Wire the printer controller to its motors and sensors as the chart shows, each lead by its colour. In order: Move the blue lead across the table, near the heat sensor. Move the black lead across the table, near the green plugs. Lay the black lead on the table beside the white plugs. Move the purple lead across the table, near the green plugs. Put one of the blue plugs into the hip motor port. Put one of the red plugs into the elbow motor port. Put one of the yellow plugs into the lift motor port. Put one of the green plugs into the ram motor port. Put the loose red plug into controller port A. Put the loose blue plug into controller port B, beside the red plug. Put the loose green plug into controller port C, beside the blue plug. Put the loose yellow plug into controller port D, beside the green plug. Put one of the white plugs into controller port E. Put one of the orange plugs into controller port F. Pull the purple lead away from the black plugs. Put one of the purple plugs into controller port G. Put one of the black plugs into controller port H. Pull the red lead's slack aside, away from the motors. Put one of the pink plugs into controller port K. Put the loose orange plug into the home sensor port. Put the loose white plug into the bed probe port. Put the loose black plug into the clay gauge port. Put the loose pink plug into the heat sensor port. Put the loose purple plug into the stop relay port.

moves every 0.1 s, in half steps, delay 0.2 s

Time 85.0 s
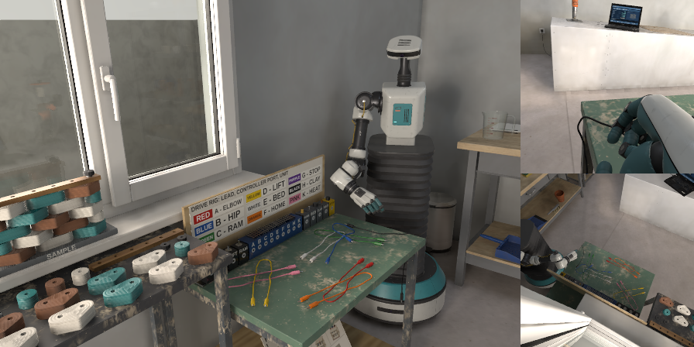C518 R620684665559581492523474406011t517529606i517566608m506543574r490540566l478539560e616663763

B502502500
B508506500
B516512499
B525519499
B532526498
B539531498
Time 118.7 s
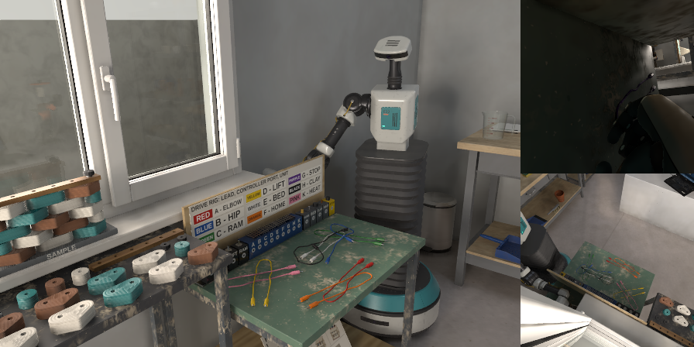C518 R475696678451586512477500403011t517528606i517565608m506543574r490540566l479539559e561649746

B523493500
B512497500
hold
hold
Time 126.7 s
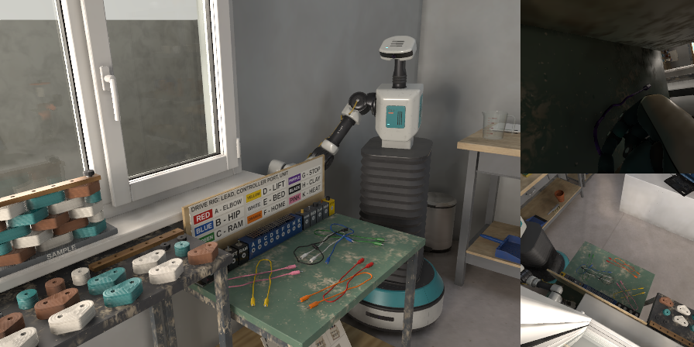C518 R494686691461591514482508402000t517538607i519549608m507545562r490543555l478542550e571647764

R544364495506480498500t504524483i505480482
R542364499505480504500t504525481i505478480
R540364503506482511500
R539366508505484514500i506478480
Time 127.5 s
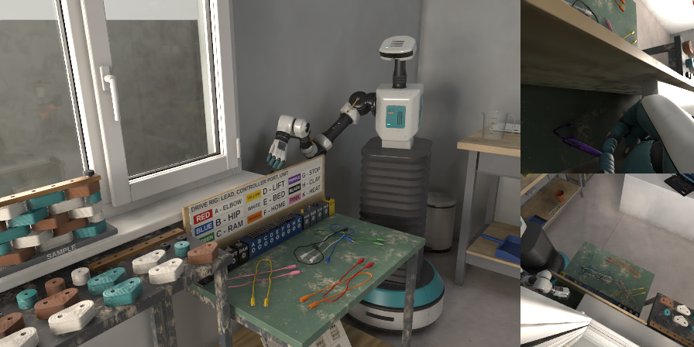C518 R509635692451587511504515401000t517538608i519549608m507545562r490543555l478542550e562637760

R522362509489498526500
R524362505485498524500t504523483i505480482
R525364503480498523500t503520486i504483485
R526368501477498522500t502516490i503486489m500500499r500501499
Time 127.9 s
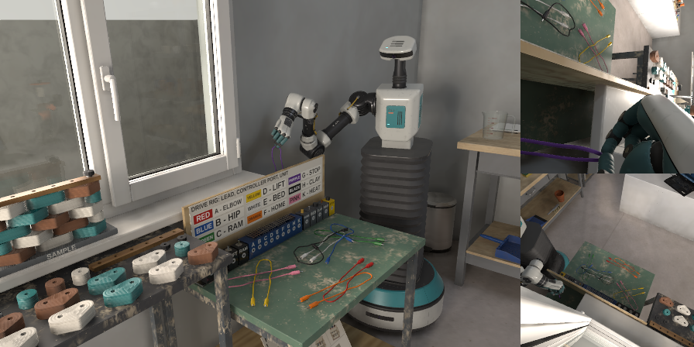C518 R512608694437578505504510401000t517538608i519549608m507545562r490543555l478542550e560630751

R524366502474500522500t502513492i503488491
R522366503472500523500
R522364506471500522500m500500501
R520366507471500522500r500500501
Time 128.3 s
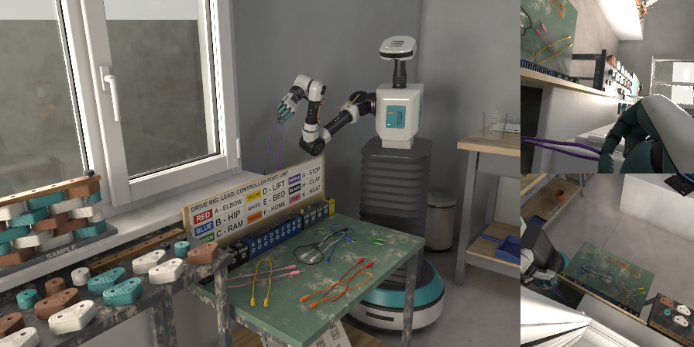C518 R516582693426567493504494400000t517538608i519549609m507545562r490544555l478542550e559621741

R520372507470500520500
R519384506472500519500
R518404507476500515500
R515424506483500510500
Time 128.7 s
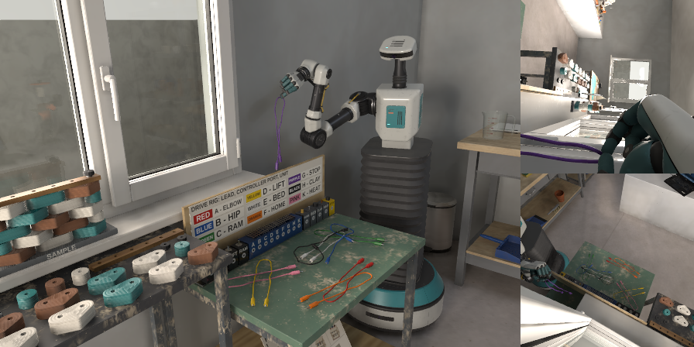C518 R519556694418554481507475403000t517538608i519549609m507545562r490544556l478542550e559609732

R512448506489500508500
R508466504492500506500
R507482502
hold
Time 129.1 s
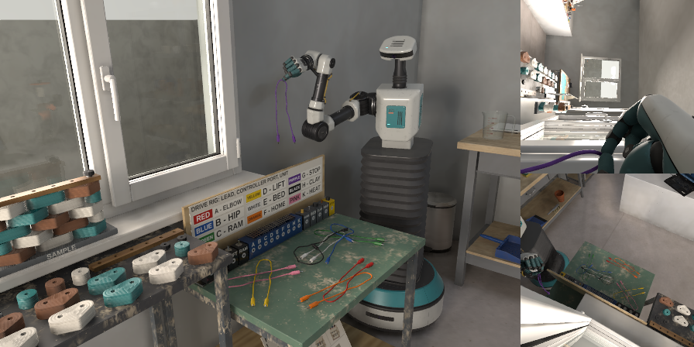C518 R521543695414545475509465407000t517538608i519549609m507545562r490544556l478542550e561603728

hold
hold
hold
hold
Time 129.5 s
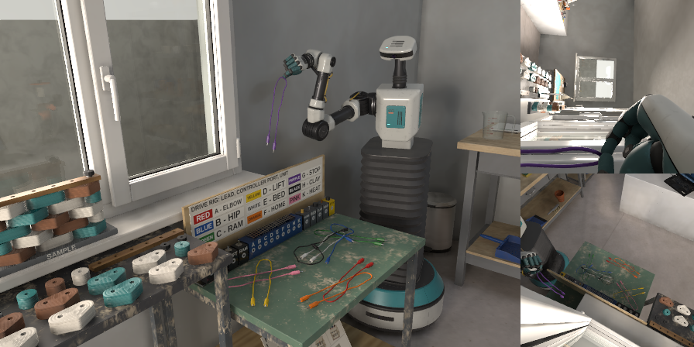C518 R521541695414544474509464407000t517538608i519549609m507545563r490544556l478542550e561603727

hold
hold
hold
hold
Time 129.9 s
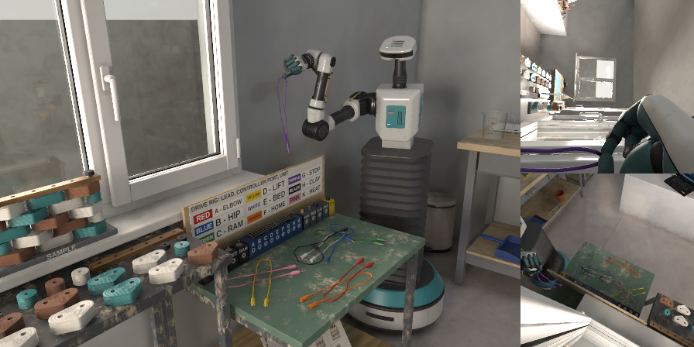C518 R521541695414544474509464407000t517538608i519549609m507545562r490544556l478542550e561603728

hold
hold
hold
hold
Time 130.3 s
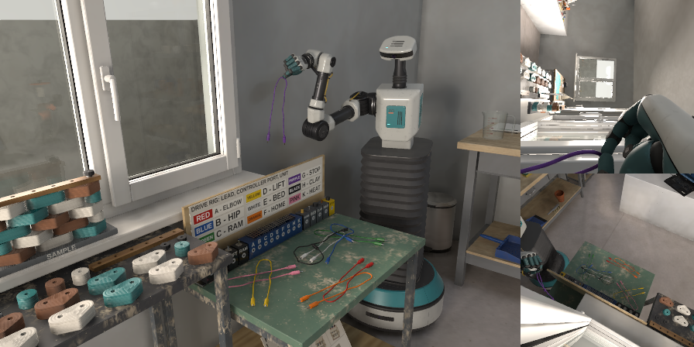C518 R521541695414544474509464407000t517538608i519549609m507545562r490544556l478542550e561603728

hold
hold
hold
hold
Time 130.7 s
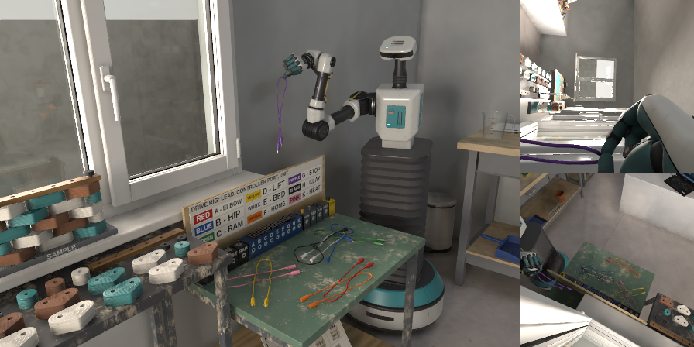C518 R521541695414544474509464407000t517538608i519549609m507545562r490544556l478542550e561603728

B500502499
B501505496
R507496500 B503509492
B505514488
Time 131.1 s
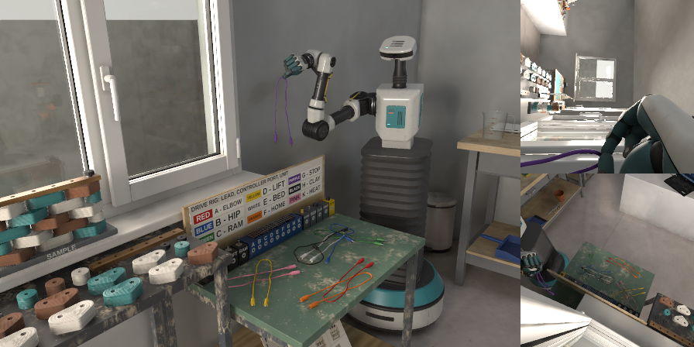C518 R521541695414544475509464407000t517538608i519549609m507545563r490544556l478542550e561603727

B506519485
B507522482
B509526478
B510531474
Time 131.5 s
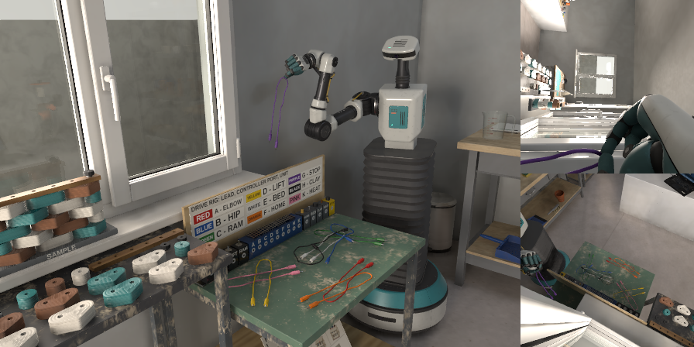C518 R524542696413544478506464407000t517538608i519549609m507545563r490544556l478542550e566603726

B511535471
B513539468
B515543465
B516546462
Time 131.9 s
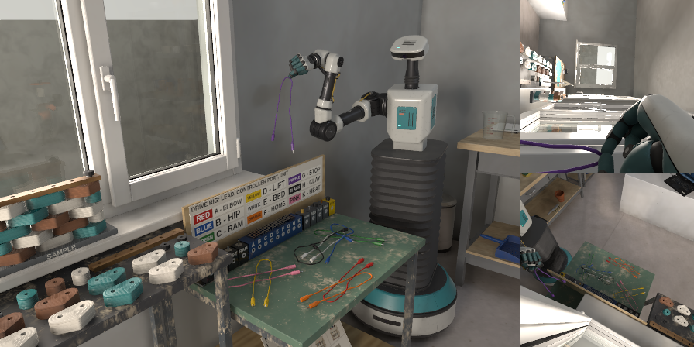C518 R528541698412544484498464407000t517538608i519549609m507545563r490544556l478542550e573603724

B517549459
B518552456
B519555454
B521558451
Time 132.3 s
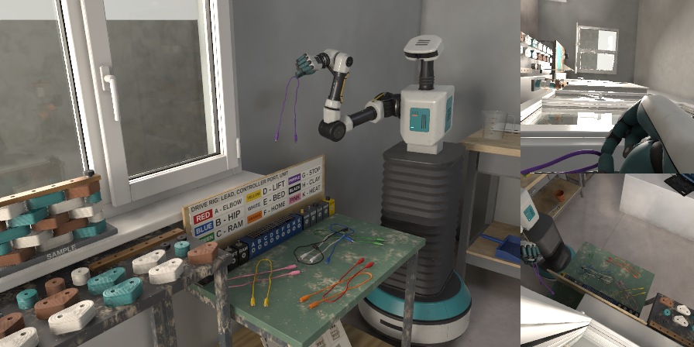C518 R536541699411544494488464407000t517538608i519549609m507545563r490544556l478542550e583603720

B522562448
B523564446
B523566445
B524567443
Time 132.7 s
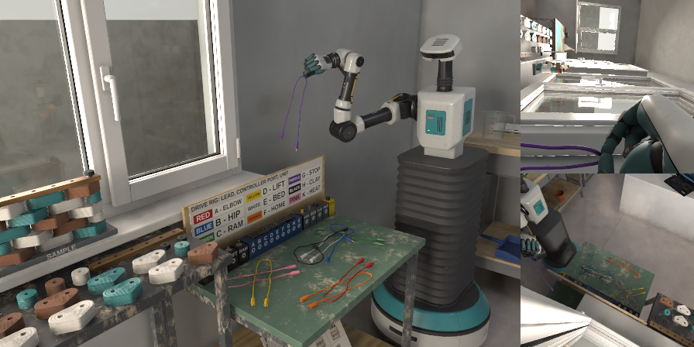C518 R545542699411544507475464410000t517538608i519549609m507545563r490544556l478542550e595603714

B525569442
B526571441
B527573439
B527574438
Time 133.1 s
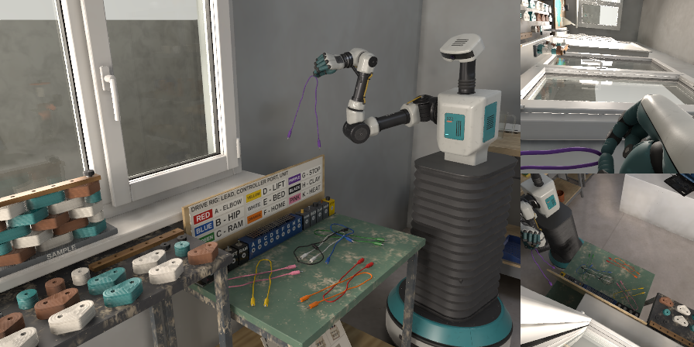C518 R556541699413544521461464415000t517538608i519549608m507545563r490544556l478542550e607603705

B527573438
B528576436
B528575437
B528576436
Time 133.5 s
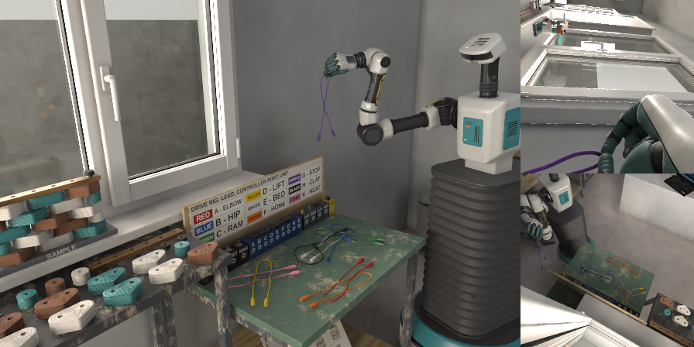C518 R567541695418544537446464424000t517538608i519549608m507545563r490544556l478542550e619603693

B527575437
Rt502514491 B527574438
B527574438
B527573439
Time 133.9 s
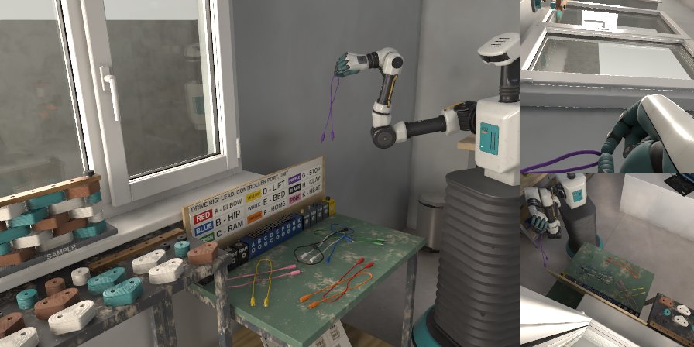C518 R577541690426544551433464435000t517538608i519549608m507545563r490544556l478542550e628603678

B526572439
B526570441
B525568442
B524567444
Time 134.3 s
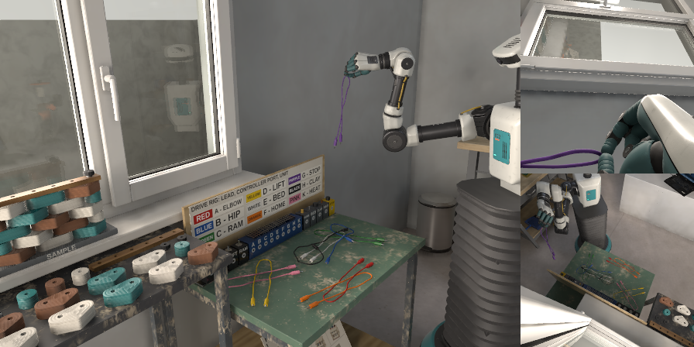C518 R587541683436544563423464447000t517538608i519549608m507545563r490544556l478542550e635603663

B523565446
B523563447
B522560449
B520557452
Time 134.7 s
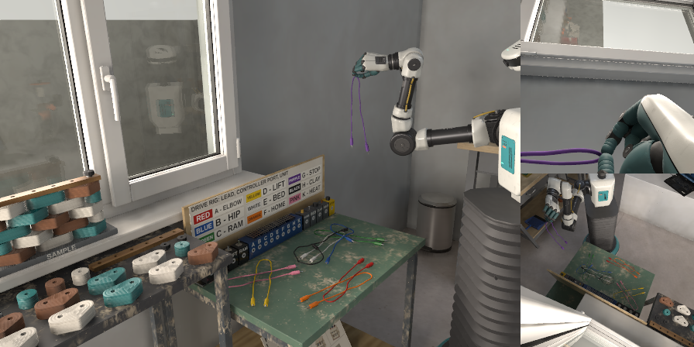C518 R594541677447544572416464460000t517538608i519549608m507545563r490544556l478542550e638603649

B519555454
B518552457
B516548460
B515544463
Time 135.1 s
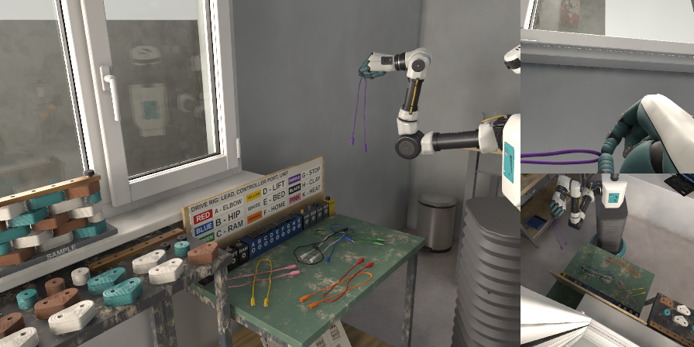C518 R599541669457544579411464472000t517538608i519549608m507545563r490544556l478542550e639603636

B514541465
B513537469
B511534472
B509529476
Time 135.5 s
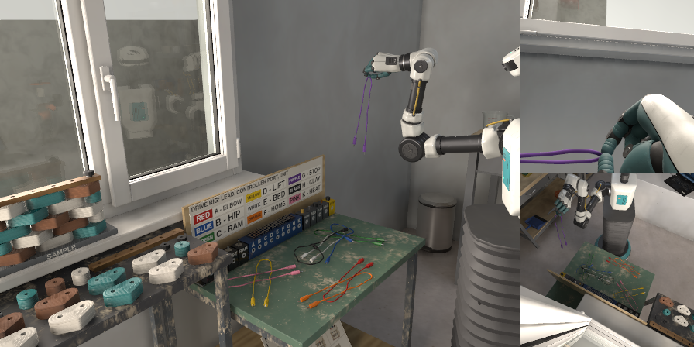C518 R603541664466544583409464482000t517538608i519549608m507545563r490544556l478542550e639603627

B508525479
B507521483
B505517486
B504513490
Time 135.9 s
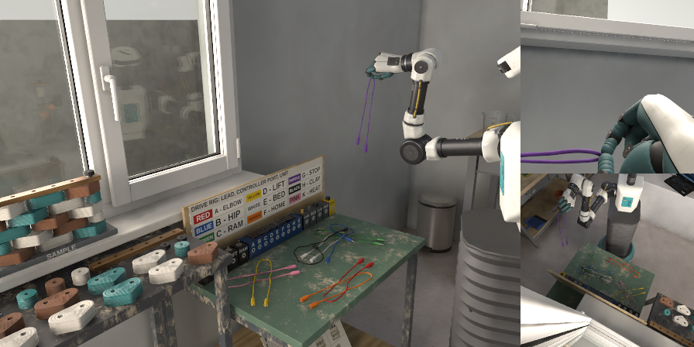C518 R604541659472544585407464488000t517537608i519549608m507545563r490544556l478542550e639603621

B503508493
hold
hold
hold
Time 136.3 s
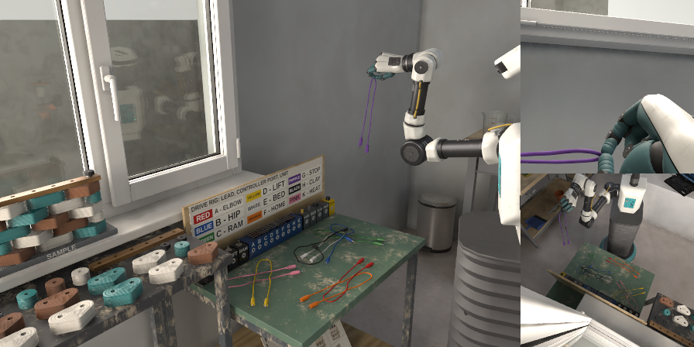C518 R605541658474544586407464490000t517537608i519549608m507545563r490544556l478542550e638603619

hold
hold
hold
hold
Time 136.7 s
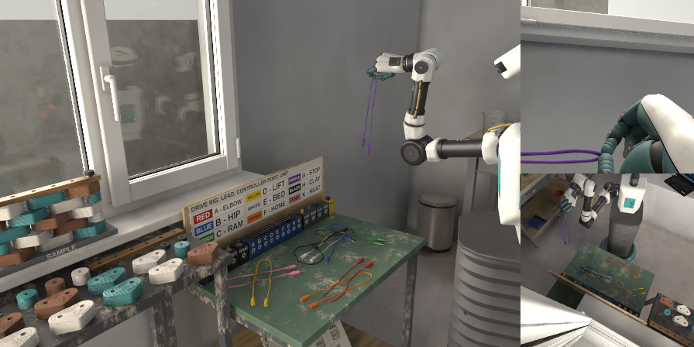C518 R605541658474544586407464490000t517537608i519549608m507545563r490544556l478542550e638603619

hold
hold
hold
hold
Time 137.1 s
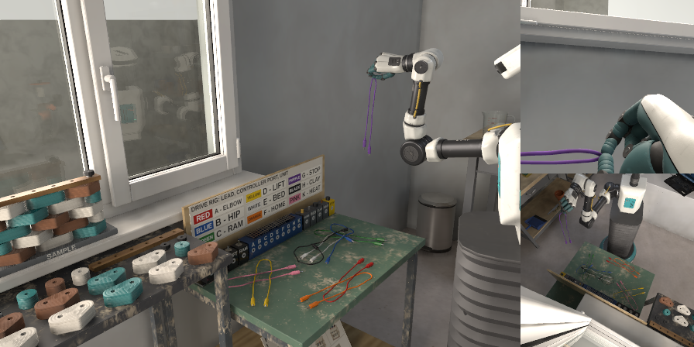C518 R605541658474544586407464490000t517537608i519549608m507545563r490544556l478542550e638603619

hold
hold
hold
hold
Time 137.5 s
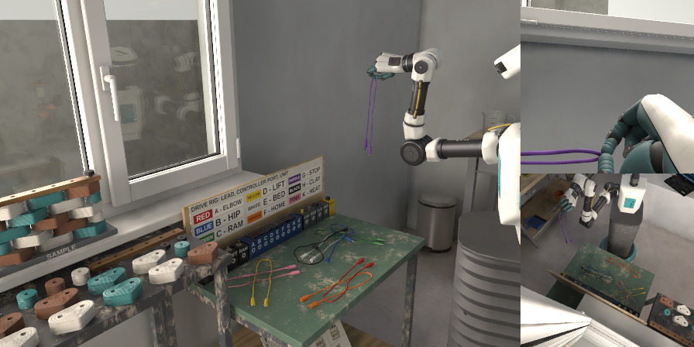C518 R605541658474544586407464490000t517537608i519549608m507545563r490544556l478542550e638603619

hold
hold
R498500494498500501500
R494508492494502502500
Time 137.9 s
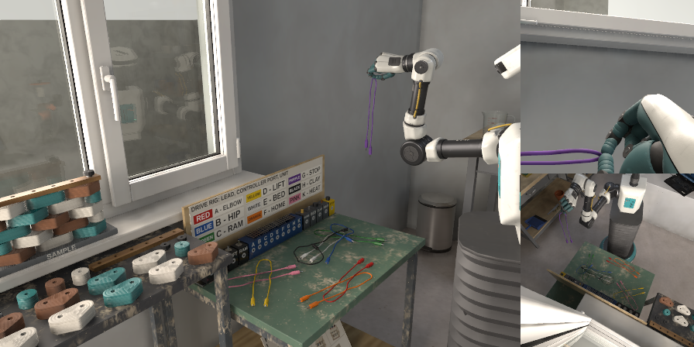C518 R605541658474544586407464490000t517537608i519549608m507545563r490544556l478542550e638603619

R484522499488504504500
R476538508481504504500
R468558517475506506500
R463574520469508508500
